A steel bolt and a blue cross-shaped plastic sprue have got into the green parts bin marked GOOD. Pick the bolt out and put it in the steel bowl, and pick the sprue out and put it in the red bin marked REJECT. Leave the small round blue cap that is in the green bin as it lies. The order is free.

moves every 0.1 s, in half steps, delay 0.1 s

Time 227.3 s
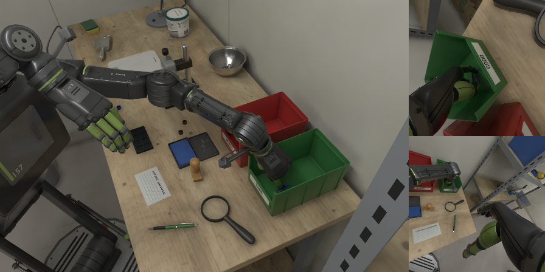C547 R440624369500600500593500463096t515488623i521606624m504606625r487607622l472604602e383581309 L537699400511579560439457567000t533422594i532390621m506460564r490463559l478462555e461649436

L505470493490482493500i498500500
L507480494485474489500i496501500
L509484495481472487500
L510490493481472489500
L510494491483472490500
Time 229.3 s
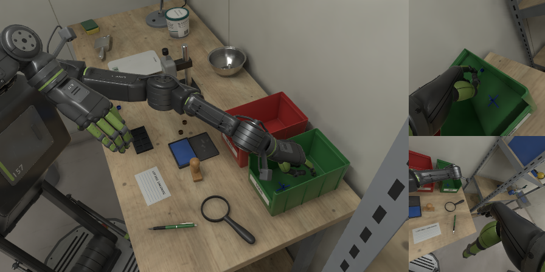C547 R440624369500600500593500463096t515488623i521606624m504606625r487607622l472604602e383581309 L550695390513599507402514487000t533422594i529391621m506460564r490463559l478462555e460651434

L501498498493490495500
hold
hold
hold
L496496498
hold
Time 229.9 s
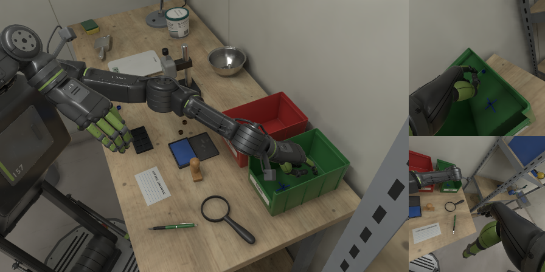C547 R440624369500600500593500463096t515488623i521606624m504606625r487607622l472604602e383581309 L551695389516599503404516479000t533422594i529391621m506460564r490463559l478462555e460651433

Lt500506508i498500501m500500501
Lt497528524i493501502m500500503r500499501
Lt491556531i491503502m501499506r500499503l500500501
Lt487577520i492504502m501497508r500498506l501499503
Lt486559507i492503501m500498507l501500503
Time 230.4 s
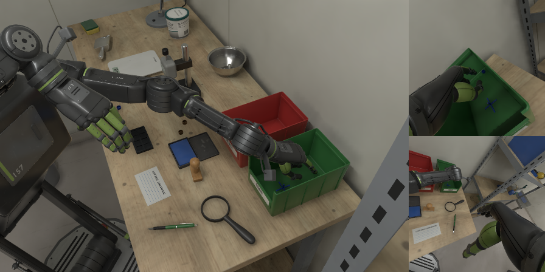C547 R440624369500600500593500463096t515488623i521606624m504606625r487607622l472604602e383581309 L551695389516599503404516479008t530448618i523391623m506459567r490462560l478462555e460651433

Lt490537496m500498505
Lt495515496i497501500m500499502r500500502l500500501
Lt498507498r500499501
Lt499493501i500505502r500499501l500499502
Lt500485500i500512501
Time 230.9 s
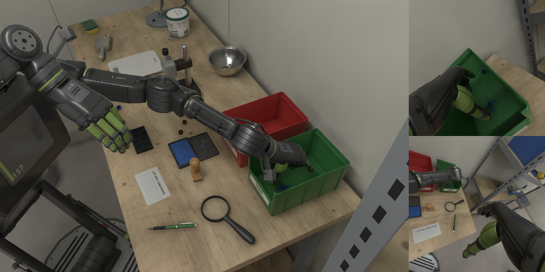C547 R440624369500600500593500463096t515488623i521606624m504606625r487607622l472604602e383581309 L551695389516599503404516479070t515511623i515396624m506457574r491460565l479462558e460651433

Lt500486499i500512501l500499501
Lt500490494i500511495
Lt500490488i500511487
Lt501489485i501512483
Lt501489488i501510487
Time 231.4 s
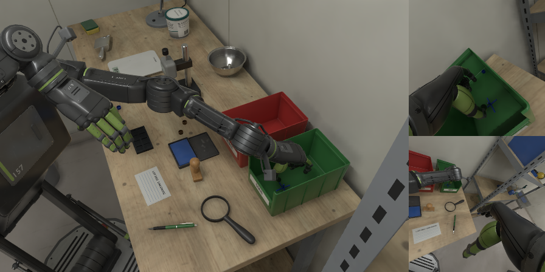C547 R440624369500600500593500463096t515488623i521606624m504606625r487607622l472604602e383581309 L551695389516599503404516479041t515491618i515415620m506457574r490460566l479461559e460651433

Lt501488493i501510494
Lt501491498i501510499
Lt501489499i501512500
Lt501493500i501505500
Li501505500
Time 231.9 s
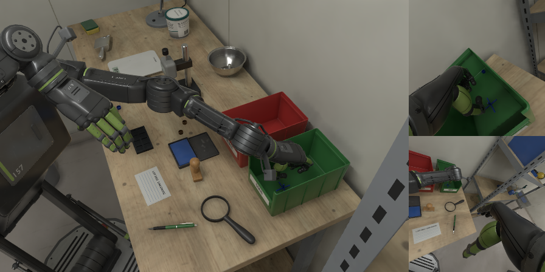C547 R440624369500600500593500463096t515488623i521606624m504606625r487607622l472604602e383581309 L551695389516599503404516479015t517475607i517433608m506457574r490460566l479461559e460651433

Lt500499500i500501500
Lt499504499i500504499m500500499r500500499l500500499
Lt500501500i500501500m499500500r499500500l501500500
Li500502500m499500500
Lt501496499i501503499m500500499r500500499l500500499
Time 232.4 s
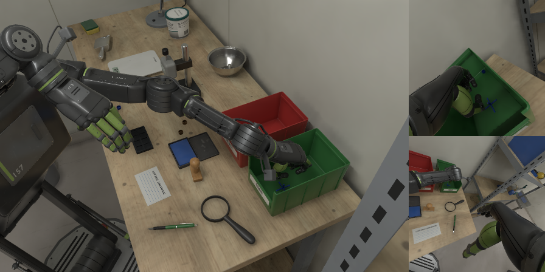C547 R440624369500600500593500463096t515488623i521606624m504606625r487607622l472604602e383581309 L551695389516599503404516479010t517472606i518438608m506457574r490460565l479461559e460651433

Lt500499500i500501500m500500501r500500501l500500501
L496502500499502502500t500498500i500499500l500500501
L491524496499512506500r500500501
L488550493500520511500
L485562489
